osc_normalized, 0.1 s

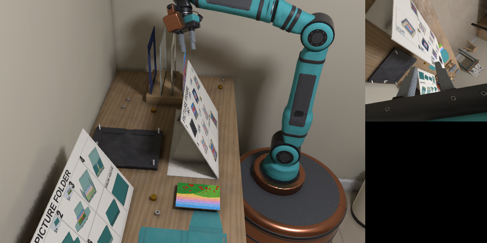R 390 372 341, -59 30 -75, -80 -36 48, 36. Base. Camera -583 1268 1001, 58 -53 -61, -65 -76 4

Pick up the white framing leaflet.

[-0.088, 0.128, -0.040, 0.027, 0.027, 0.091, 0.34, 0.000, 0.000, 0.000]
